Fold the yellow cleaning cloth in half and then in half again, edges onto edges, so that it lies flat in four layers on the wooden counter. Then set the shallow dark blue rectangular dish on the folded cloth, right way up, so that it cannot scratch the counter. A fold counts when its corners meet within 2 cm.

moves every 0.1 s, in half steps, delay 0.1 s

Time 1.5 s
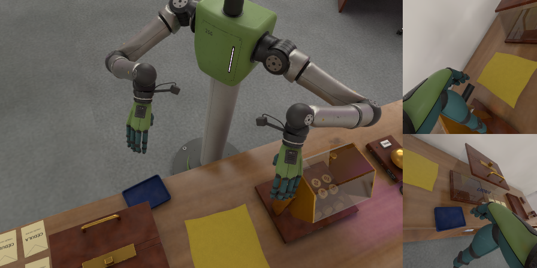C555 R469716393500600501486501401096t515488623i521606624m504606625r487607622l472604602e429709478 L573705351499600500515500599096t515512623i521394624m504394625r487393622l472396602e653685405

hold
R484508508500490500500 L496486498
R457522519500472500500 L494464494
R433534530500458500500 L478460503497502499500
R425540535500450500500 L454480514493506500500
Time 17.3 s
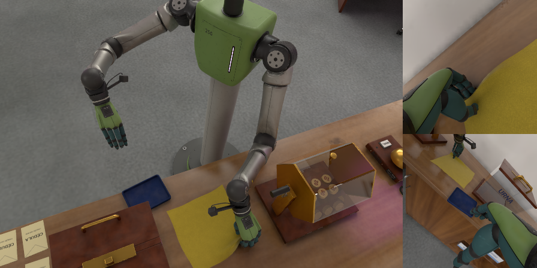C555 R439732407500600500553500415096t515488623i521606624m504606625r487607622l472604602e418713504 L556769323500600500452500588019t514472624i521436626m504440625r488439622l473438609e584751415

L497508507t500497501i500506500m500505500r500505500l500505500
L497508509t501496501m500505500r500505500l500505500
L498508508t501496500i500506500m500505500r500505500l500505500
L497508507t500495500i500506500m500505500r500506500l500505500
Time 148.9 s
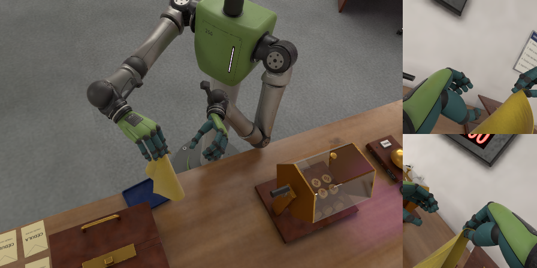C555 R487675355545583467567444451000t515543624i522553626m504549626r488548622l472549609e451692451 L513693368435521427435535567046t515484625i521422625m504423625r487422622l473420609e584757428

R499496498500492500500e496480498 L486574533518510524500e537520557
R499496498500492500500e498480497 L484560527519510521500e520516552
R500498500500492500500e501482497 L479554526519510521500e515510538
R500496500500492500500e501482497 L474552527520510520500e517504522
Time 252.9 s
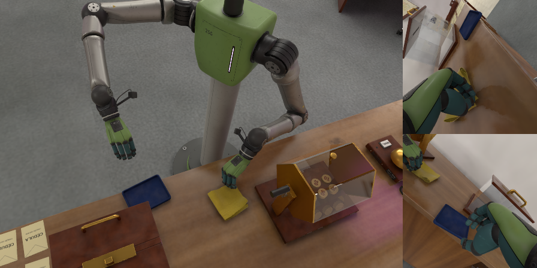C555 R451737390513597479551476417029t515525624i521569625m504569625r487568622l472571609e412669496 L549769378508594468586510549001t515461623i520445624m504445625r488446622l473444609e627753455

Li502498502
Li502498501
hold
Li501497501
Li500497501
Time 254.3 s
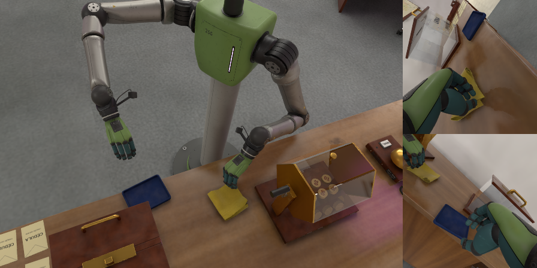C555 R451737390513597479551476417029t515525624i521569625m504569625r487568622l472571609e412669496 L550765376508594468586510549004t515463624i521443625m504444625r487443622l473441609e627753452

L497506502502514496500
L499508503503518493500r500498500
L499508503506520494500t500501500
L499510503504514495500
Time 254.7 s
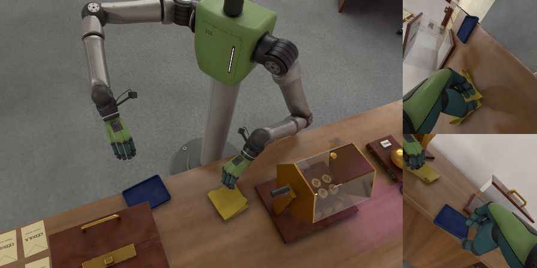C555 R451737390513597479551476417029t515525624i521569625m504569625r487568622l472571609e412669496 L549766377508595470592505538010t515466624i521441625m504440625r487440622l473437609e631750447

L500510500
L500508500
L500510500
L500510500
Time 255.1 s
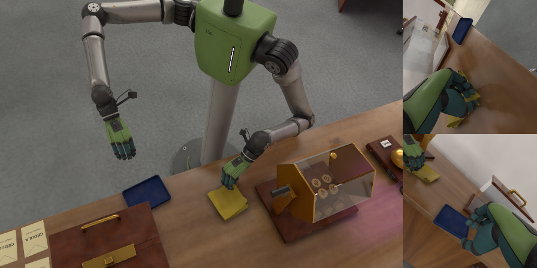C555 R451737390513597479551476417029t515525624i521569625m504569625r487568622l472571609e412669496 L549768377508595470593504536010t515466624i521441625m504440625r487440622l473437609e632750447

L501510502
L500500500
Li501498501
hold
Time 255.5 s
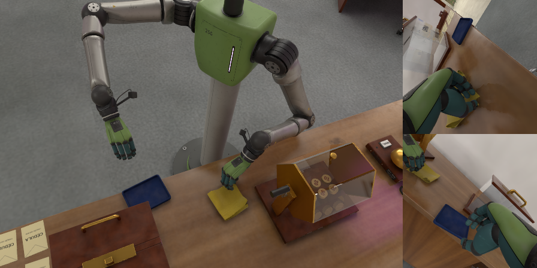C555 R451737390513597479551476417029t515525624i521569625m504569625r487568622l472571609e412669496 L549768377508595470593504536010t515466624i521441625m504440625r487440622l473437609e632750447

hold
hold
hold
L501504502
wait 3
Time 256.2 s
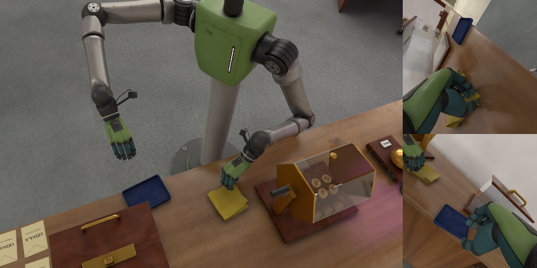C555 R451737390513597479551476417029t515525624i521569625m504569625r487568622l472571609e412669496 L549768377508595469593504536011t515466624i521441625m504440625r487440622l473437609e632750447

hold
L501508502498504508500i500498500
L502508503495506515500
L505508504496504512500
hold
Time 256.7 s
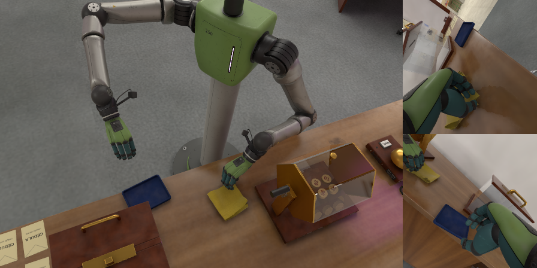C555 R451737390513597479551476417029t515525624i521569625m504569625r487568622l472571609e412669496 L549769378499594467593512533010t514465624i521440625m504440625r487440622l473437609e635748452

L502506499500500500500
Lt502502501
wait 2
L503508501499496506500t501498500i500504500m500504500r500504500l500504500
L506508501497492509500
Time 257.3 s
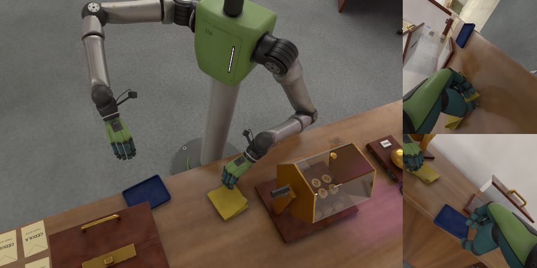C555 R451737390513597479551476417029t515525624i521569625m504569625r487568622l472571609e412669497 L550769378499594466593513534010t514465624i521439625m504440625r487440622l473437609e635748453

L506510501496486508500t502499500i500501500m501500500r500504500l500504500
L503508498498480504500t503485495i500508497m501503498r500504500l500505500
L502508499499478503500t505472488i499514494m501507497
L499506498500478500500t505470485i499516493m500509496
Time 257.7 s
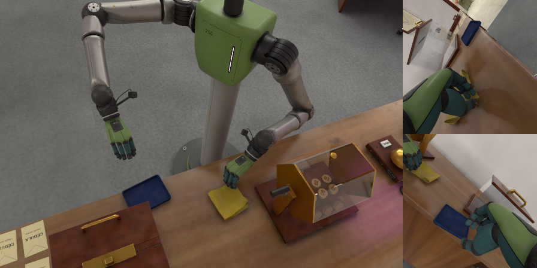C555 R451737390513597479551476417029t515525624i521569625m504569625r487568622l472571609e412669497 L550769378499593464588518544000t515455622i521445624m504444624r487445622l472444609e630752461

L500506500500486500500t504480490i499512495m500506498r500501500
Lt504485492i499511495m500504498r500501500
Lt503489495i499510497m500503499r500502500l500501500
Lt503493497i500508498m500502500
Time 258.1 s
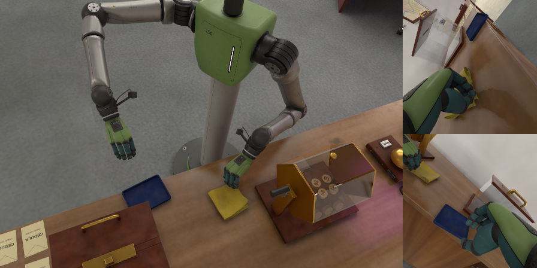C555 R451737390513597479551476417029t515525624i521569625m504569625r487568622l472571609e412669496 L550769378501593464584519551000t514451620i521445624m504447624r487448622l473446609e627753463

Lt503495498i500506498
Lt502498500i500504499m500501500r500501500l500501500
L502504499t502499500
L502498499t502503501i500501500m500498500r500497500l499498500
L504490499t501511502i500495500m500493501r500491500l499491500
L507478496t501516503i500491501m500490501r500492499l500490500
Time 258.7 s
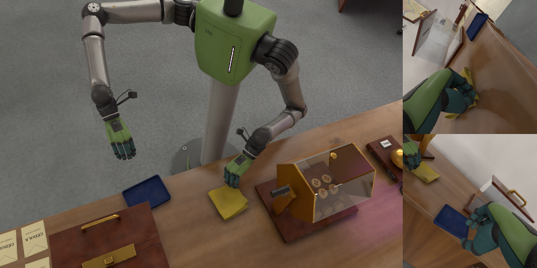C555 R451737390513597479551476417029t515525624i521569625m504569625r487568622l472571609e412669496 L551768378501593464584519551000t515455622i521445625m504446624r487447622l472445609e628753463

L510472493t500514502m500491501r500491500l500492500
L509474492i500495500r500493500l501494500
L507480493
L505488497r500498500l500498500
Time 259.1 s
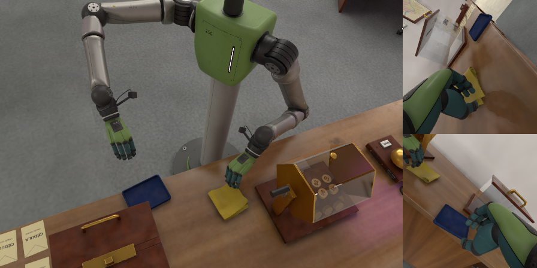C555 R451737390513597479551476417029t515525624i521569625m504569625r487568622l472571609e412669496 L553763376501593464584519551019t515470625i521436625m504436626r487436622l473434609e629752459

hold
hold
L500500500
L499500498502498499500t500502500i500497501m500498500r500497500l500497500
L497500495506486501500t500508500i500492501m500492500r500492500l500492500
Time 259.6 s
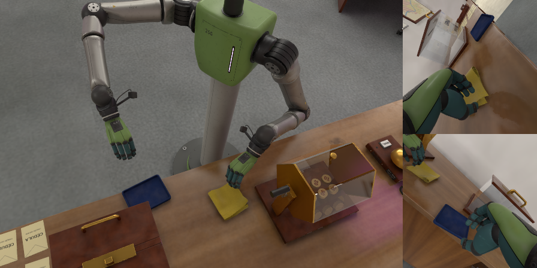C555 R451737390513597479551476417029t515525624i521569625m504569625r487568622l472571609e412669496 L553762376501593464584519551020t515471625i521436625m504435626r487435622l472433609e629752459

L493500490509474503500t500509500i500491500m500491500r500491500l500490500e447528504
L492498488511470505500t500507500l500493500e435530500
L492498488512468504500
L494500487512468504500
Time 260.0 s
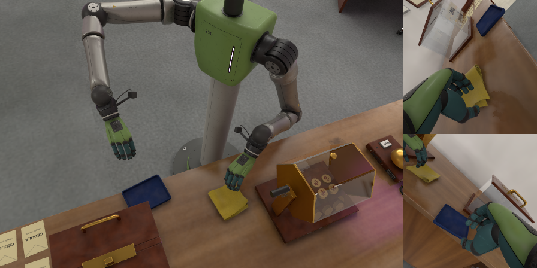C555 R451737390513597479551476417029t515525624i521569625m504569625r487568622l472571609e412669496 L552762374505596472572516567038t515480625i521427625m504426626r487426622l472423609e617758459

L494500487512468504500
L497500488512468504500
L498502489512466504500e464510485
L502504492509466506500e486502486
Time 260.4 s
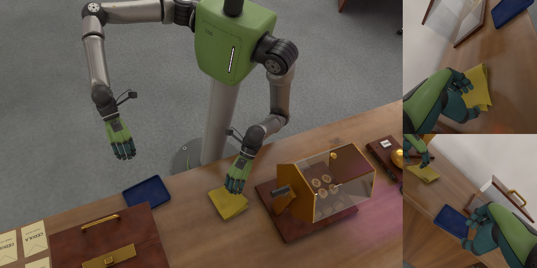C555 R451737390513597479551476417029t515525624i521569625m504569625r487568622l472571609e412669496 L551762372507598483553511584039t515480625i521426625m504426626r487425622l472423609e606761456

L504502492504468509500e499500491
L506504494502468511500e504498495
L507504496504468509500e503498493
L507504496505466511500e503498493
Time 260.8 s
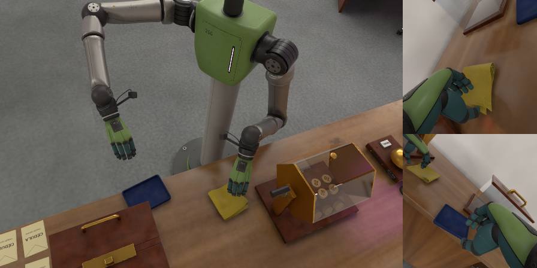C555 R451737390513597479551476417029t515525624i521569625m504569625r487568622l472571609e412669496 L552763371503599488529511595039t515480625i521426625m504426626r487425622l472423609e606761454

L507504496503466512500e503498493
L508506494502468511500e501500494
L509506496504468509500e488502501
L508504497504470509500e489502498
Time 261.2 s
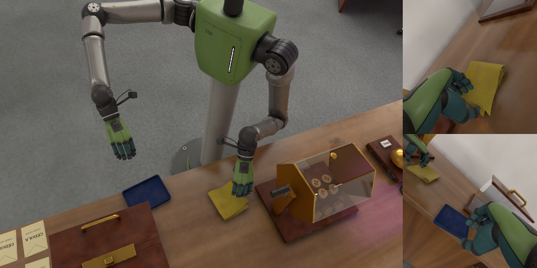C555 R451737390513597479551476417029t515525624i521569625m504569625r487568622l472571609e412669496 L553765370497600491503509600039t515480625i521426625m504426626r487425622l472423609e605761454

L505504497504474509500e500500493
L503502498502484506500e504498492
hold
L500500500
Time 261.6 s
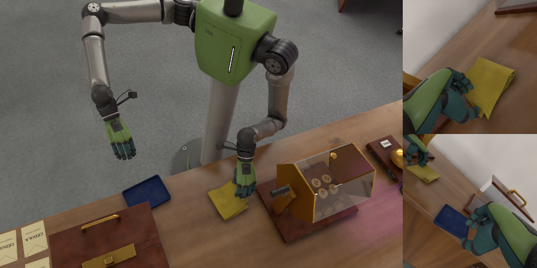C555 R451737390513597479551476417029t515525624i521569625m504569625r487568622l472571609e412669496 L554765369492599492487507599039t515480625i521426625m504426626r487425622l472423609e605761453

hold
hold
L504504502500496500500
L505508504500492500500
L505510504500494500500
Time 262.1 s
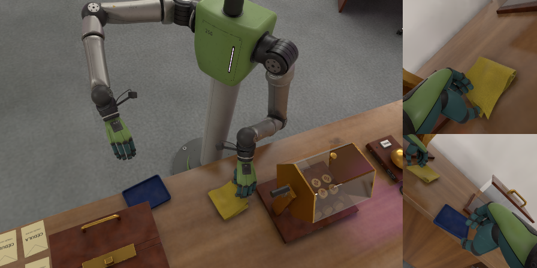C555 R451737390513597479551476417029t515525624i521569625m504569625r487568622l472571609e412669496 L555766370493599492484507598039t515480625i521426625m504426626r487425622l472423609e605761454

L501510502500496500500
L500510500
L500508500
L500508500
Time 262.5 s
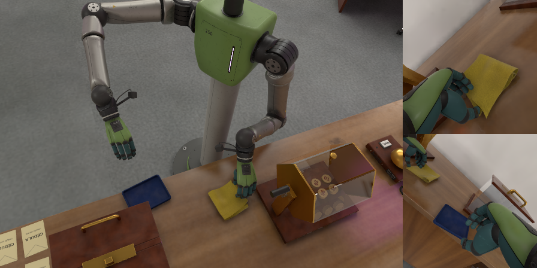C555 R451737390513597479551476417029t515525624i521569625m504569625r487568622l472571609e412669496 L555768370493599492482507598039t515480625i521426625m504426626r487425622l472423609e605762455

L500510500
L500510500
L500500500
Li500499500
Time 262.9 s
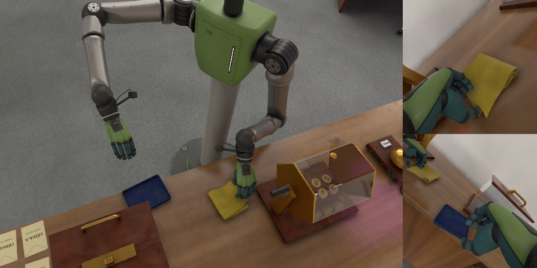C555 R451737390513597479551476417029t515525624i521569625m504569625r487568622l472571609e412669496 L555768370493599492482507598039t515480625i521426625m504426625r487425622l472423609e605762455

Lm501499500
hold
hold
hold
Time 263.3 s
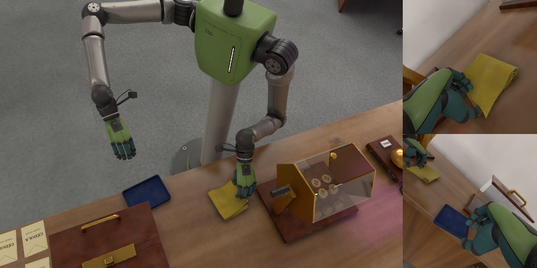C555 R451737390513597479551476417029t515525624i521569625m504569625r487568622l472571609e412669496 L555768370493599492482507598040t515480625i521426625m504425625r487425622l472423609e605762455

L500502500
L500504500
Lm499499500
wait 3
L501504497t501507499i499494500m500494500r500494500l500495500
L501506494t501508499i499493500m500493500
L502506492t501508499i500493500m500493500
L503504493503500501500t500507500m500495500
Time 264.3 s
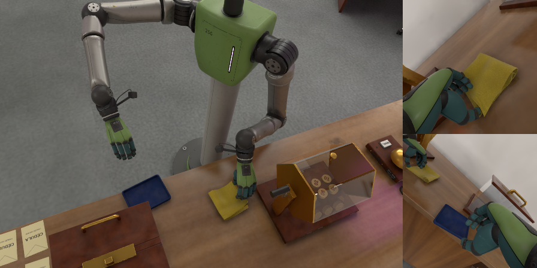C555 R451737390513597479551476417029t515525624i521569625m504569625r487568622l472571609e412669496 L555769369493599492482507598048t515484623i520421625m504421625r487420622l472418609e605762455

Lt500506501m500496501
hold
Lt500500501r500502500l500501500
Lt500492500i500504500m500501500r500504500l500504500
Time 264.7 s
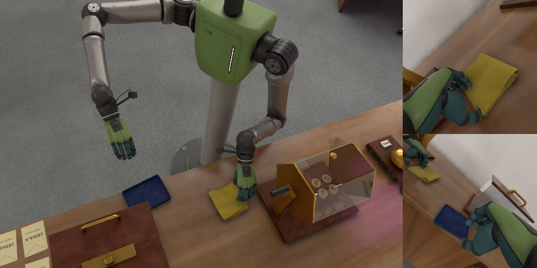C555 R451737390513597479551476417029t515525624i521569625m504569625r487568622l472571609e412669496 L556769368493599493482506598054t515488624i521418625m504419625r487420622l472418609e605762454

Lt501485499i500508500m500503500
Lt501480497i500510499m500505500
Lt501487498i500508499m500505500r500504500l500503500
L500504500t500496499m500505500r500506500l500505500
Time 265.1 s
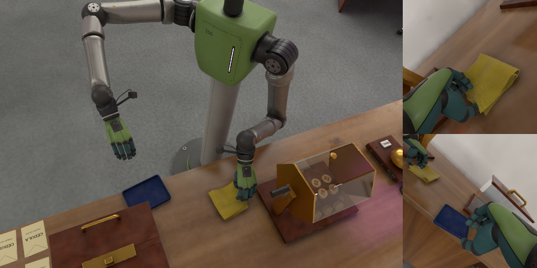C555 R451737390513597479551476417029t515525624i521569625m504569625r487568622l472571609e412669496 L556769368493599493482506598030t516470622i521426625m504423624r487424622l472423609e605762454

Lt499502501i500503500r500506500l500506500
Lt499504501r500504500l500505500
Lt499504501r500503500
Lt500503501m500502501l500502500
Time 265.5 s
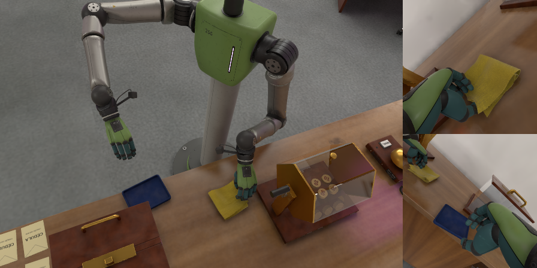C555 R451737390513597479551476417029t515525624i521569625m504569625r487568622l472571609e412669496 L556769368493599492482506598031t515474623i521429625m504426624r487431622l472429609e605762454

Lt500503501i500500501
Lr500501500
Lr500501500l500501500
Lm500502500r500502500l500502500
L500500500500500500500
hold
Li500501500
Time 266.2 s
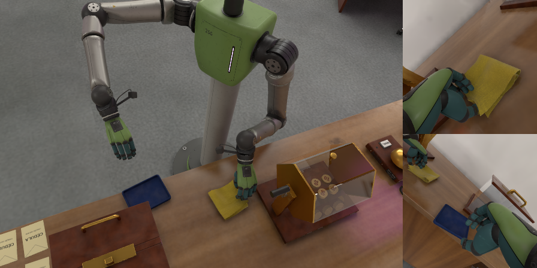C555 R451737390513597479551476417029t515525624i521569625m504569625r487568622l472571609e412669496 L556768368493599492482507598032t515475624i521429626m504428625r487434622l472432609e605761454

Lm500501500
hold
Lt500503500i500498500m500498500r500496500l500496500
Lt500508501i500493500m500494501r500490500l500490500
Lt500511500i500490499m500491500r500487500l500488500
Lt500509500i500491500m500492500r500489500l500491500
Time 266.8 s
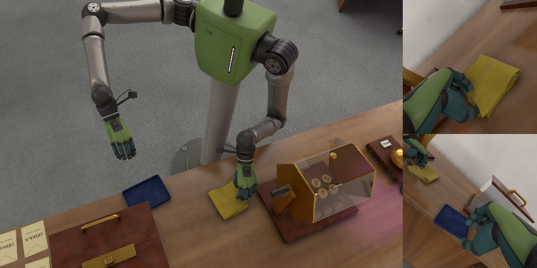C555 R451737390513597479551476417029t515525624i521569625m504569625r487568622l472571609e412669496 L556768368493599492482506598044t515482625i521423625m504423625r487424622l472422610e605761454

Lt500507500m500493500l500494500
Lt500505500i500499500
hold
L500500500
L500494500
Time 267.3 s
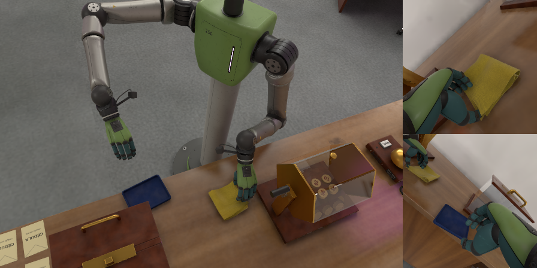C555 R451737390513597479551476417029t515525624i521569625m504569625r487568622l472571609e412669496 L556768368493599492482506598055t515488624i521419625m504418625r487418622l472416610e605762454

L500488500
L504478502t500499500m500501500
L507468507502500499500
L507464510m500502500
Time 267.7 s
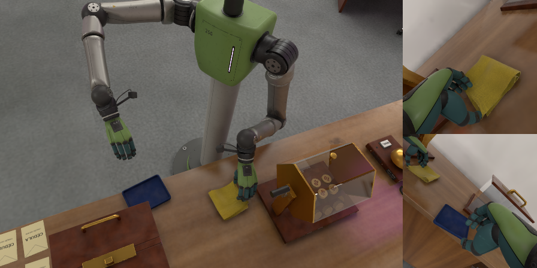C555 R451737390513597479551476417029t515525624i521569625m504569625r487568622l472571609e412669496 L556765369493599492482506598056t515489624i521419625m504417625r487418622l472416610e604761452

L505468511t500499500
L503480508
L501492502
hold
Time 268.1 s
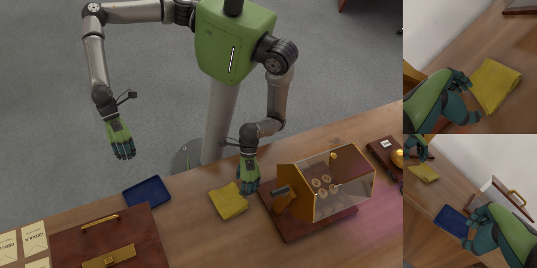C555 R451737390513597479551476417029t515525624i521569625m504569625r487568622l472571609e412669496 L557759371493600493482506598054t515488624i521419625m504419625r487418622l472416610e603761451

hold
L500502500
Rt500493501i500510500m500504500r500501500
Rt499473501i500529498m500518500r500512500l500505500
Rt499455493i500546490m500537496r500529499l499517498
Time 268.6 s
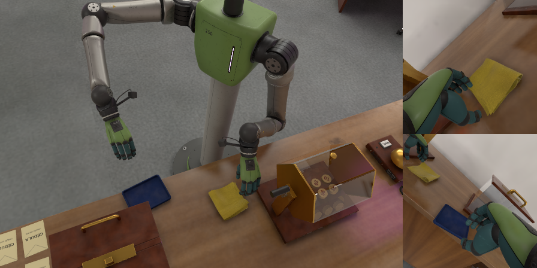C555 R451737390513597479551476417037t515521625i521575625m504571625r487569622l472571609e412669496 L557759370493600493482506598054t515488624i521419625m504419625r487418622l472416610e603761451

Rt501450482i500547483m500550487r500547491l497539488
Rt500465481m500542483r501548483l494545477
Ri500515490r501531484l499529482
Rt500493494l502512490
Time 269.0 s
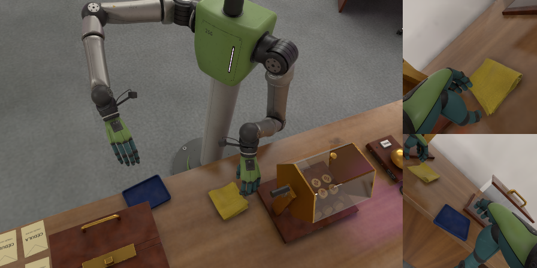C555 R451737390513597479551476417096t515467610i521627610m504626612r487623611l468616593e412669496 L557759371493600493482506598054t515488624i521419625m504419625r487418622l472416610e603761451

Rt501499498r500504496l502506493
R502502496t501503502i500497503m500497503r500497503l501501499 L499500503
R515514476505500504500i500498502m500499501 L494500520493498497500
R531530453512500507500t500512508i500493504m500496502 L490502540487494494500
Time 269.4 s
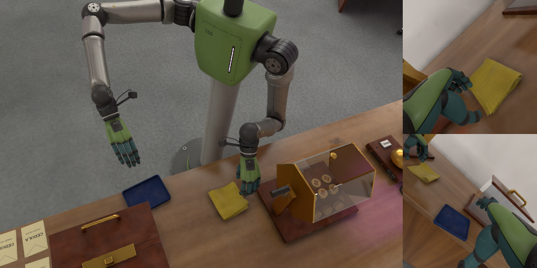C555 R452738389512597480550476417096t515465608i521628609m504629610r488628606l470623586e413669493 L557759371494599492482507598054t515488624i521419625m504419625r487418622l472416610e604762453

R543538438514500507500t500502503i500498502m500498502 L488502551482492490500e523498545
R544544433515500509500t500507505i500494504m500496502 L485502558481492489500e531494537
R546546429514500510500t500496498i500501500m500499501 L485504560481492489500e532492534
R547546430514500510500 L486506562479492490500e521494539
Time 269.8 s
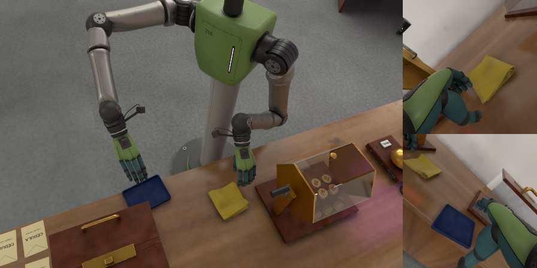C555 R460747376506599491552489415096t515472613i521623612m504625612r488626608l470622587e425670472 L554760383502598478477521595054t515488624i521419625m504419625r487418622l472416610e609761462

R539544443513500508500 L486506562479492490500e512494547
R527542458510500508500 L486506562479490490500e506494549
R516540473 L488506561476490489500
R509534485 L490506557475490490500
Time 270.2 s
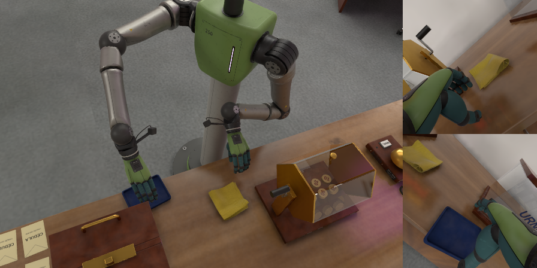C555 R468756365500600500553500415096t515468611i521625611m504626612r488626608l470622587e437676460 L552761396511592463473539588054t515488624i521419625m504419625r487418622l472416610e611759472

R504532495 L488506558473490492500
R501532497 L489506560473490492500
R500532500 L490506554475490490500
R500528500e508514494 L492506546478492493500
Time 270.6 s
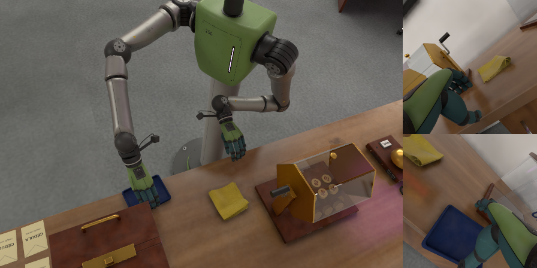C555 R469763364500600500552500415096t515468611i521625611m504626612r488626608l470622587e438682458 L550762408521582446470558576054t515488624i521419625m504419625r487418622l472416610e611757481

R500516500 L496504527488496496500
L498500508
L500500500
hold
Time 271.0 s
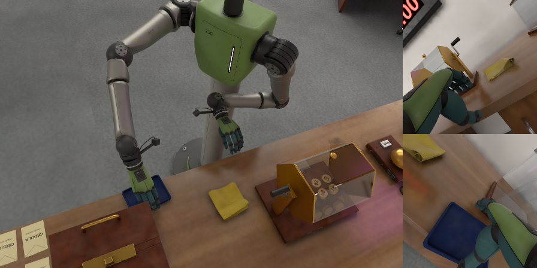C555 R469766364500600500552500415096t515468611i521625611m504626612r488626608l470622587e439683458 L549762413525577441469564570054t515488624i521419625m504419625r487418622l472416610e611757482

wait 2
R500502500
R500506500501500502500
R500510500
R500512500
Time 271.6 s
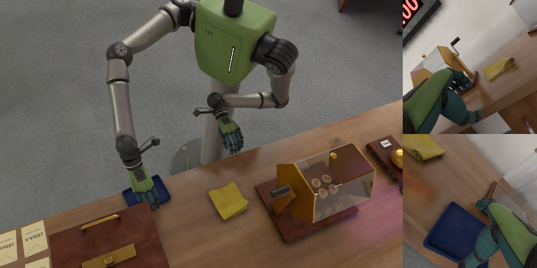C555 R469767364500600500553500415096t515468611i521625611m504626612r488626608l470622587e439683458 L549762412525577441469564570054t515488624i521419625m504419625r487418622l472416610e611757482

R500512500
R500510500
R500510500
R500510500
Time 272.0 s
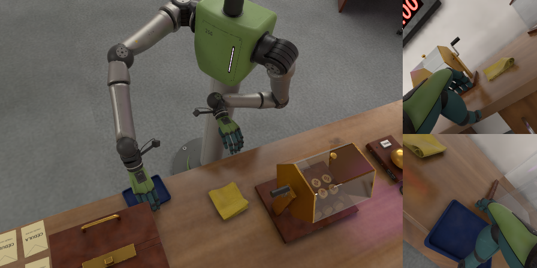C555 R469770364499600500552500415096t515468611i521625611m504626612r488626608l470622587e440685458 L549762412525577441469564570054t515488624i521419625m504419625r487418622l472416610e611757482

R500510500
R500510500
R500510500
R500510500
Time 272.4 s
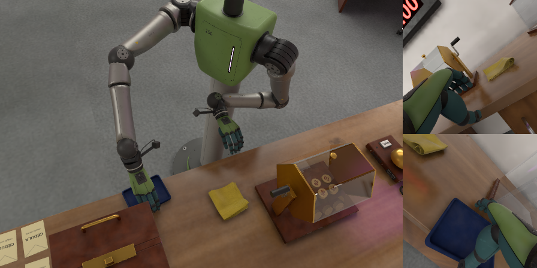C555 R469772364500600500553500415096t515468611i521625611m504626612r488626608l470622587e440687457 L549762412525577441469564570054t515488624i521419625m504419625r487418622l472416610e611757482

R500510500
R500510500
R500510500
R500510500
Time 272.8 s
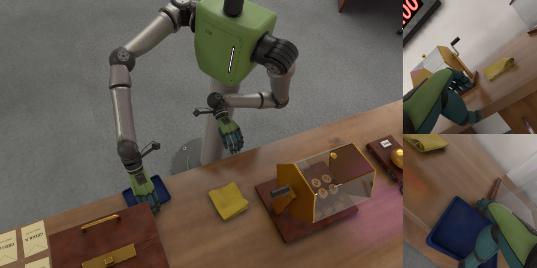C555 R469774364500600500552500415096t515468611i521625611m504626612r488626608l470622587e441689457 L549762412525577441469564570054t515488624i521419625m504419625r487418622l472416610e611757482

hold
R500500500
R500500500500500500500
hold
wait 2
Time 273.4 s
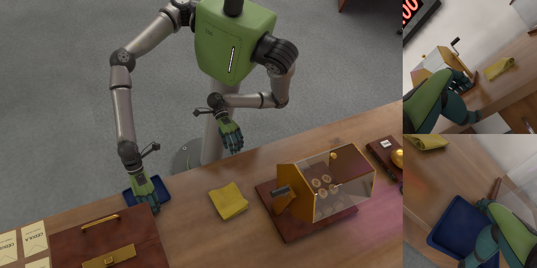C555 R469775364500600500553500415096t515468611i521625611m504626612r488626608l470622587e441689458 L549762412525577441469564570054t515488624i521419625m504419625r487418622l472416610e611757482

hold
R500500500499500498500
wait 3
Rt500505504i500494504m500495504r500494504l502495505
Rt500510507i500489508m500489508r500489508l502490510
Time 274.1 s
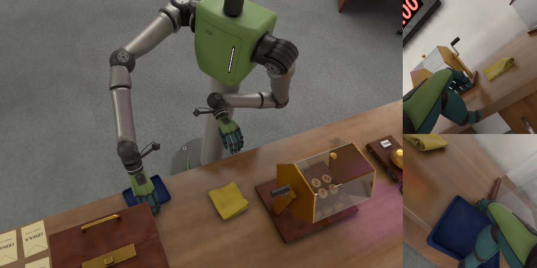C555 R469775364500600499553499415096t515468611i521625611m504625612r488626609l470622588e440690458 L549762412525577441469564570054t515488624i521419625m504419625r487418622l472416610e611757482

Rt500511507i500489508m500488508r500488509l501489510
Rt500508505i500489508m500486509r500489508l500489509
Rt500496498i500497502m500485508r500488506l500490507
Rt500492494i500501498m500484507r500501499
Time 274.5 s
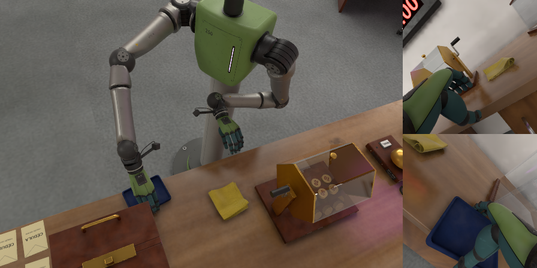C555 R469773363501600498553497415096t515476617i521617619m504620620r488614619l472608600e440689458 L549762412525577441469564570054t515488624i521419625m504419625r487418622l472416610e611757482

Rt500498498i500490504m500496500r500499500l500498501
Rt500506503i500488505m500494501r500499500
Rt500509505i500488505m500493501r500499500l500501500
Rm500492502r500499500
